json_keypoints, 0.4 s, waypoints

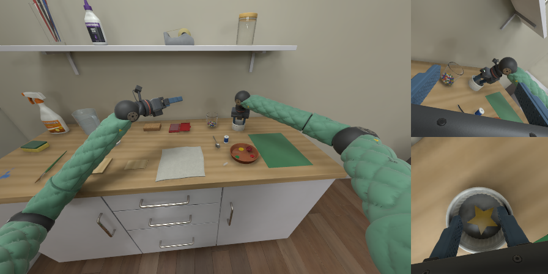R 975 -314 954, 32 -12 -94, -35 -94 0, 52. L 808 92 1176, 66 -75 -7, -65 -62 44, 110. Camera 153 -8 1408, 82 -7 -56, -9 -100 0
{"right": {"points": [936.2, -298.9, 1066.4, 987.5, -280.1, 953.6, 962.5, -347.2, 953.9]}, "left": {"points": [728.4, 181.4, 1185.2, 765.7, 51.6, 1205.0, 850.2, 132.2, 1147.9]}}

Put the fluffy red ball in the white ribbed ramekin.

{"right": {"points": [885.6, -285.8, 1099.7, 943.6, -273.9, 989.4, 914.4, -339.3, 990.2]}, "left": {"points": [728.0, 181.7, 1185.4, 765.2, 52.0, 1205.3, 849.8, 132.6, 1148.3]}}
